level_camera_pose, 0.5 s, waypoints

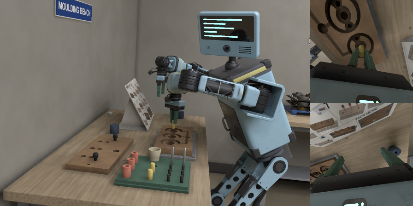R 60 348 2102, 1 100 0, 25 0 97, 110. L 131 446 1773, 0 100 -3, -68 2 74, 18. Base. Camera 519, 1 19 98, 100 -6 0
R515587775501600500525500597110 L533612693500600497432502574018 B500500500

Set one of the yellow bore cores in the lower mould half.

L533613693500600497433502574000
